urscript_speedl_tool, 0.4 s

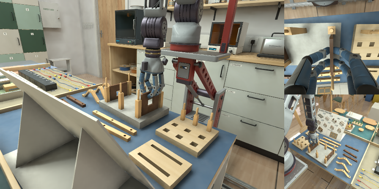R 42 240 637, 0 100 0, 72 0 -69, 1, tips 19 -8 146, 18 9 146, -18 9 146, -18 -9 146. Base. Camera 356, 1 36 93, 100 -3 0

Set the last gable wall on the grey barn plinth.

speedl(in_tool([0.000, -0.001, 0.007, 0.00, 0.00, 0.00]), a=5)
rq_move(255)
set_thumb([0.000, 0.000, 0.000])
set_index([0.000, 0.000, 0.000])
set_middle([0.000, 0.000, 0.000])
set_ring([0.000, 0.000, 0.000])
set_base([0.000, 0.000, 0.000])
